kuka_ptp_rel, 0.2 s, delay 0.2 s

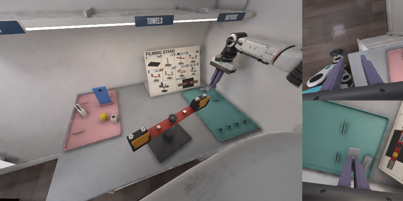R joints 100 70 -103 56 -85 89 -103, 460 -619 967, 0 0 -100, 100 -2 0, 7. L joints 97 84 -74 131 -74 106 -51, 300 340 1057, 0 0 -100, 98 -19 0, 45. Torso joints 388. Base. Head -25 45. Camera 144 -34 1360, 64 -30 -71, -42 -91 0

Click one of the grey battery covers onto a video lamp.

R: PTP_REL {A1 0.08, A2 0.07, A3 0.02, A4 0.15, A5 -0.05, A6 0.06, A7 0.08}
R: GRIP(0.1)
L: PTP_REL {A1 0.00, A2 0.11, A3 0.01, A4 0.04, A5 0.01, A6 -0.02, A7 -0.06}
